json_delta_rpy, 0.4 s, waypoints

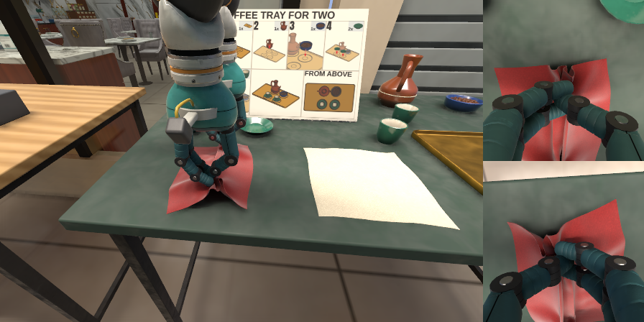R 399 173 42, 0 0 -100, -28 96 0, 0, tips 0 2 141, 12 0 143, -12 1 143. L 522 208 42, 1 0 -100, 28 -96 0, 0, tips 0 -1 141, 12 1 142, -12 -1 143. Base. Head 22 36. Camera 189 33 250, 75 30 -59, 38 -93 0

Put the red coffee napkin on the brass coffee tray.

{"right": {"position": {"x": -1.0, "y": -0.5, "z": 32.2}, "rotation": {"roll": 0.0, "pitch": 0.1, "yaw": 0.0}, "thumb": {"thumb_x": 0.0, "thumb_y": 18.6, "thumb_z": -12.9}, "index": {"index_x": 0.0, "index_y": -15.1, "index_z": -8.8}, "middle": {"middle_x": 0.0, "middle_y": -16.7, "middle_z": -9.8}}, "left": {"position": {"x": 0.2, "y": -0.3, "z": 32.2}, "rotation": {"roll": 0.0, "pitch": 0.1, "yaw": 0.0}, "thumb": {"thumb_x": 0.0, "thumb_y": -18.7, "thumb_z": -12.9}, "index": {"index_x": 0.0, "index_y": 14.4, "index_z": -8.9}, "middle": {"middle_x": 0.0, "middle_y": 17.2, "middle_z": -9.8}}}
